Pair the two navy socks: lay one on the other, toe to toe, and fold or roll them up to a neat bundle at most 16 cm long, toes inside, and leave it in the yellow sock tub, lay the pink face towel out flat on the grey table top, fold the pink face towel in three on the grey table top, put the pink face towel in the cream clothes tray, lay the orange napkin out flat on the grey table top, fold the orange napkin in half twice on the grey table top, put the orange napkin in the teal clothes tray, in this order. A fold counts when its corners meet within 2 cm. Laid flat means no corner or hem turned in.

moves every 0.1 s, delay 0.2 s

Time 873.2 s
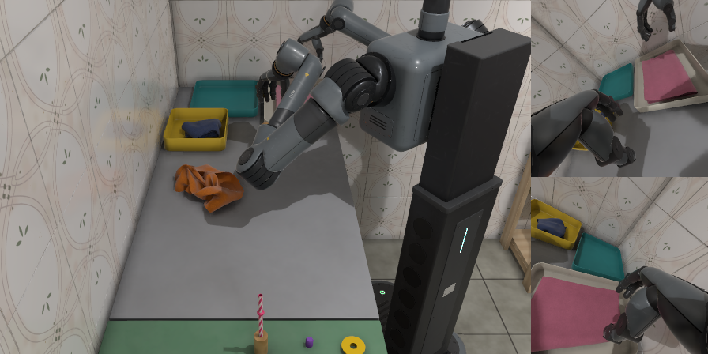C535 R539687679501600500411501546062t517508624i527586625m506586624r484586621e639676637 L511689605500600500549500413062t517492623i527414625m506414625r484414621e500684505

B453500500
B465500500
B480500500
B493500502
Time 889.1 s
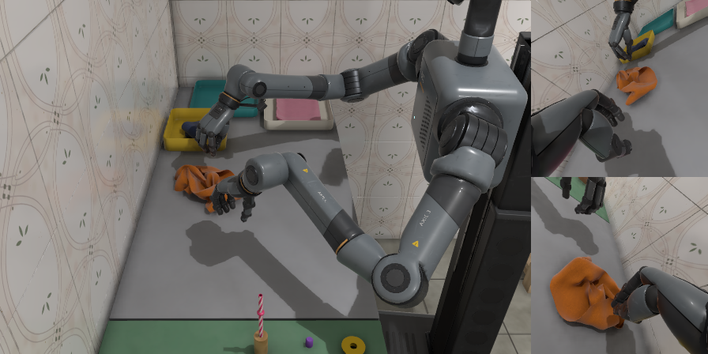C535 R460707568484598510435497424000t516545623i524551625m506551625r487552621e565676611 L481707499495600505570507429035t517479623i526427625m506427624r485427621e561683418

Rt503516493i499489495m500494497
Ri499489496
Rt503514494i499490496m500495497
Rt503515493i499489495m500494497
Rt503514494i499490495
Rt504517493i499489495
Rt505522490i499486494m500492496
hold
Rt504518492i499487495m500493497
Rt503515493i499489495m500494497
Rt503514494i499490495m500495497
R498500500499503500500t502504498i500498498m500501499r499506501
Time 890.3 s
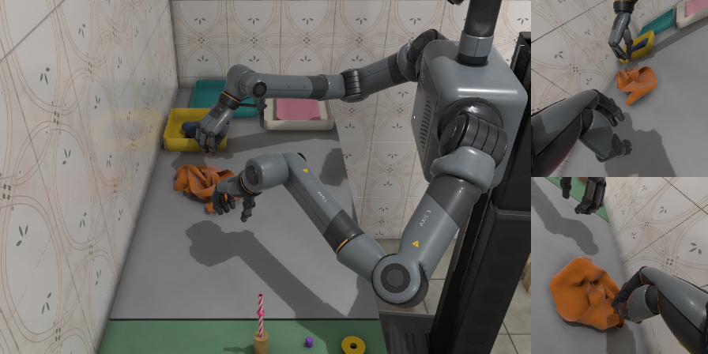C535 R460707568484598510435497424000t515546622i524552625m506552625r487552621e565676611 L481707499495600505570507429035t517479623i526427625m506427624r485427621e561683418

R496500499498507500500t502487501i501512500m500512500r499511500
R495500498497511500500t501477501i502517500m500517500r498519500
R494501498496513500500t501478502i501514501m500514501
R493502497496515501500t500485500i501511500m500511500
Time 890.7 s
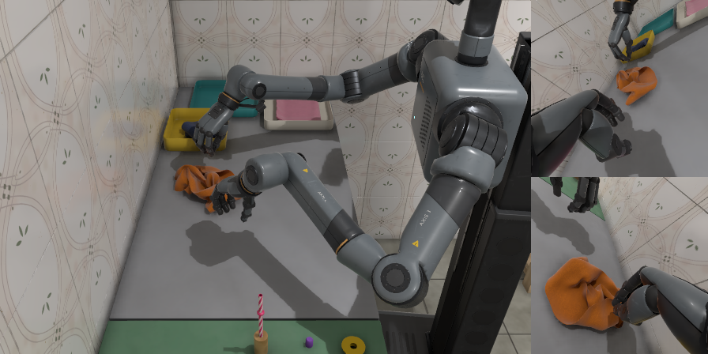C535 R459707568485599509428495431008t517536623i525561624m506561624r486562621e565677610 L481707499495600505570507429035t517479623i526427625m506427624r485427621e561683418

R493503498496516501500t500494500r500504500
R494504498496515501500t500497500
R495505498496515500500i500502500m500501500
R496506498495515500500
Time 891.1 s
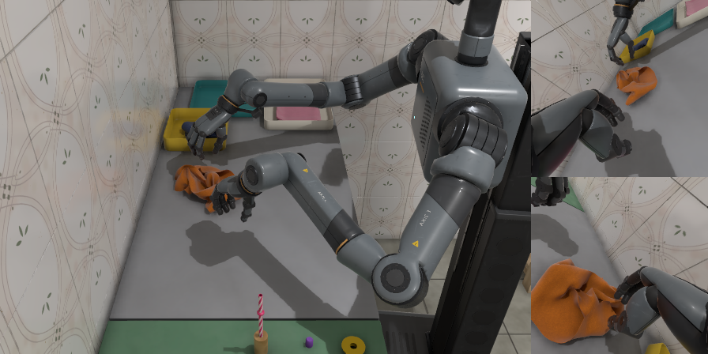C535 R456708567486599506414491450033t517522623i526571624m506572624r485572621e565681607 L481707499495600505570507429035t517479623i526427625m506427624r485427621e561683418

R496506498495515501500
R497507497496515502500
R498509497496514502500
R499514498497513502500
